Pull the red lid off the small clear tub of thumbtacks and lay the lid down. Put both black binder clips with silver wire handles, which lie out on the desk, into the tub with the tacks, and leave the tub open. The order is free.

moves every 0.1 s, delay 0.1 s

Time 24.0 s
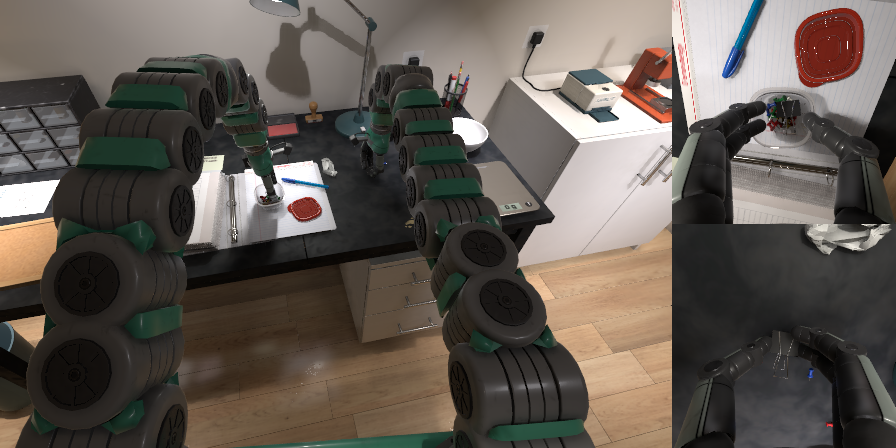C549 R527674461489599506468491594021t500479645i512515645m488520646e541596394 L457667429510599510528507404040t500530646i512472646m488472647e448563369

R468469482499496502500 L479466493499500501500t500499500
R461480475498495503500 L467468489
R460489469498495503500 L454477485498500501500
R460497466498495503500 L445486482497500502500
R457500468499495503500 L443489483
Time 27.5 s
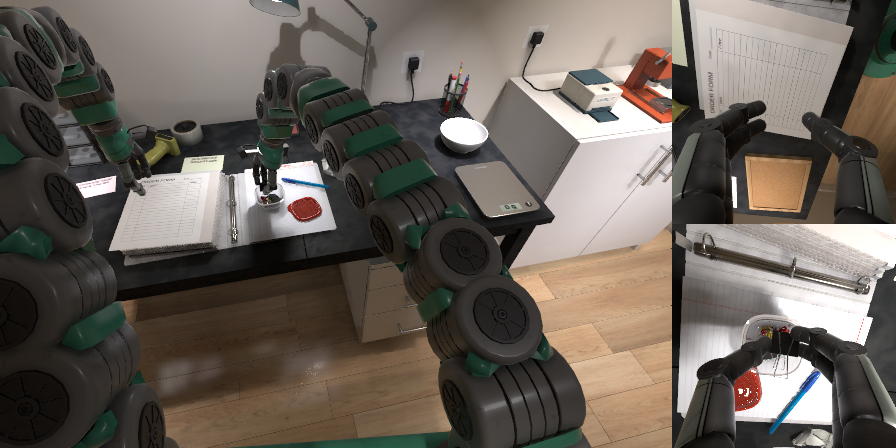C549 R452666432472596500456487589022t500479645i512515644m488520646e502583379 L386641406503600503528502404040t500529646i512472646m488472647e405545350

Rt500498500i500503500m500502500
Rt500497500i500503500m500503500
Rt500495500i500508501m500505500
Rt500495500i500509501m500505500
Ri500508501
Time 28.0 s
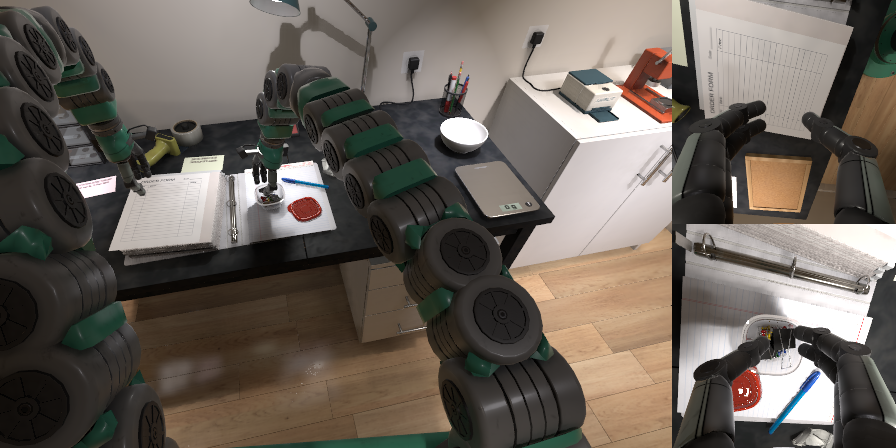C549 R452666432472596500456487589030t500475645i512519645m488524646e502583379 L386641406503600503528502404040t500529646i512472646m488472647e405545350

Ri500505501
hold
hold
hold
hold
R500495500
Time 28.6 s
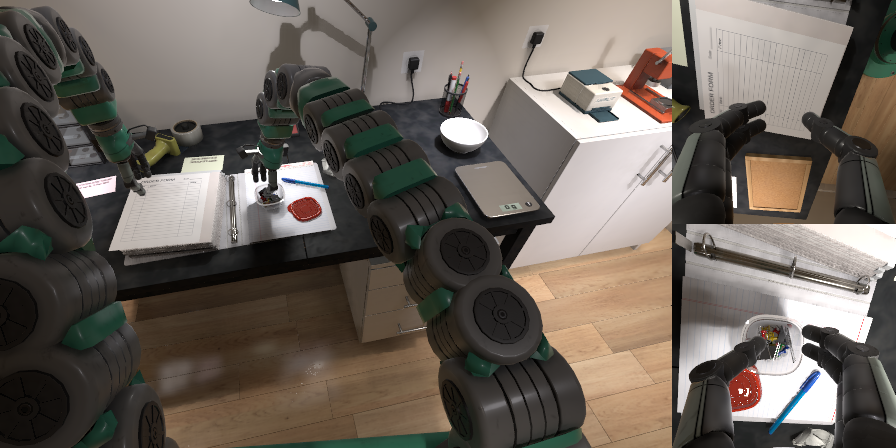C549 R452666432472596500456487589039t500471645i512527646m488528647e502583379 L386641406503600503528502404040t500529646i512472646m488472647e405545350

R500484500
R504471497
R512462489
R520462482
R525467477
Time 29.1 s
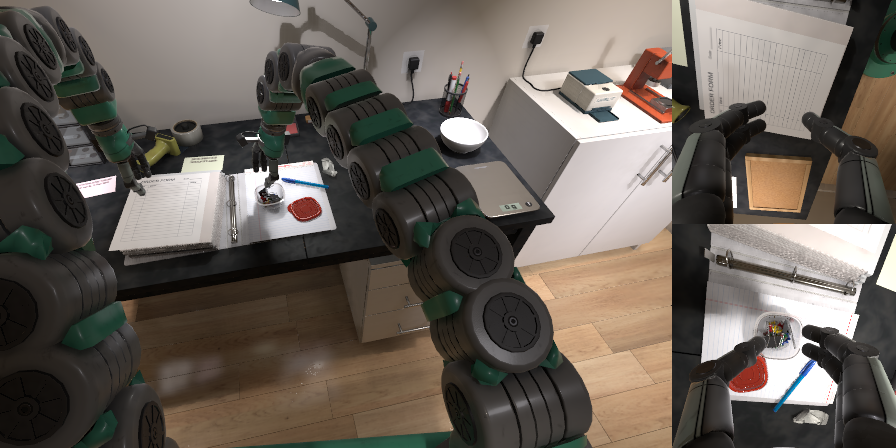C549 R455653429471596501456486589039t500471645i512527646m488528647e504573376 L387641406503600503528502404040t500529646i512472646m488472647e405545350

R524477478
R519484483
R513490488499500499500
hold
hold
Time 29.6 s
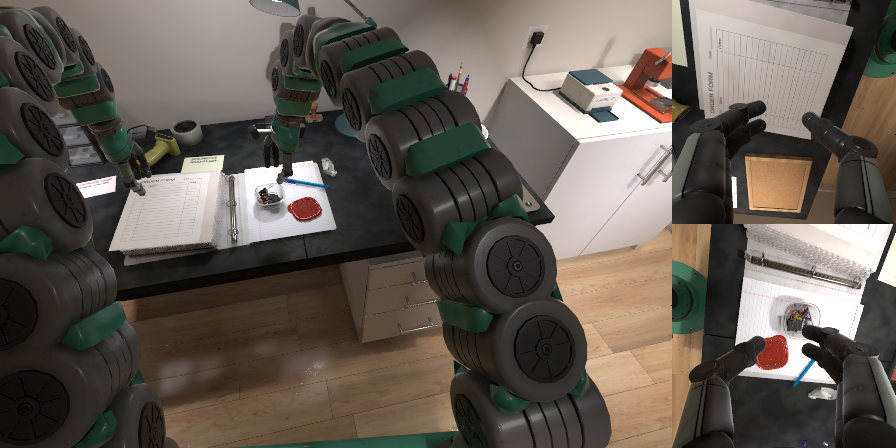C549 R465644420471596501457486589039t500471645i512527646m488528647e510555366 L386641406503600503528502404040t500529646i512472646m488472647e405545350

hold
hold
hold
hold
hold
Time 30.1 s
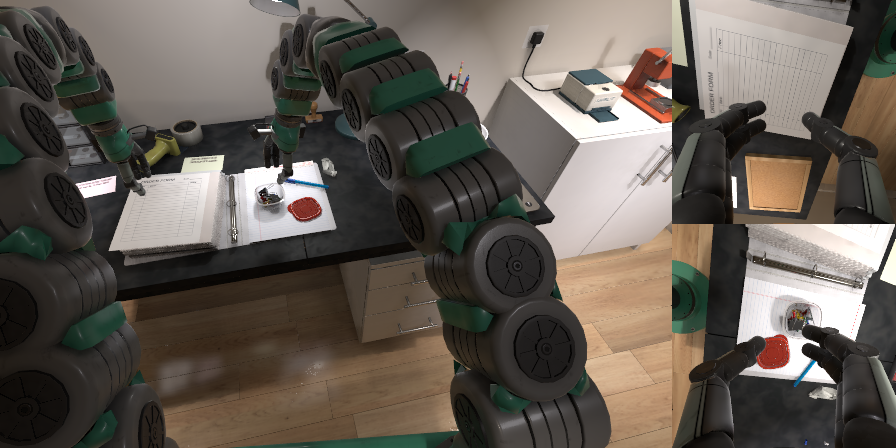C549 R465644420472596500456487589039t500471645i512527646m488528647e510555366 L386641406503600503528502404040t500529646i512472646m488472647e405545350

hold
hold
hold
hold
hold
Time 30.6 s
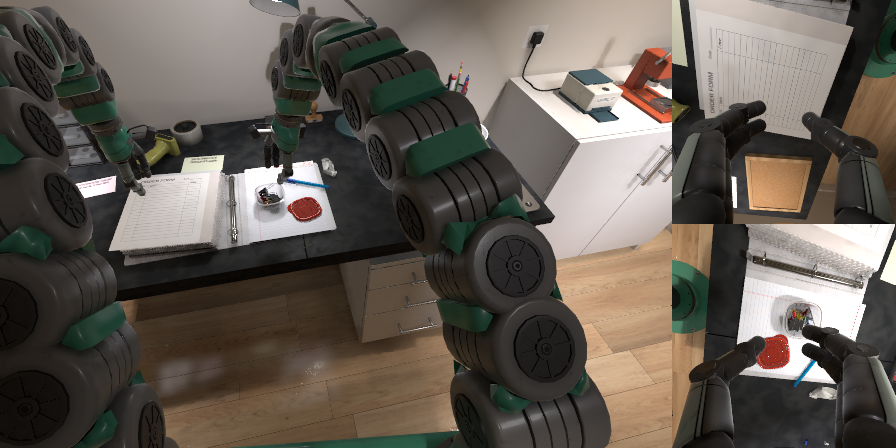C549 R465644420472596500456487589039t500471645i512527646m488528647e510555366 L386641406503600503528502404040t500529646i512472646m488472647e405545350

done
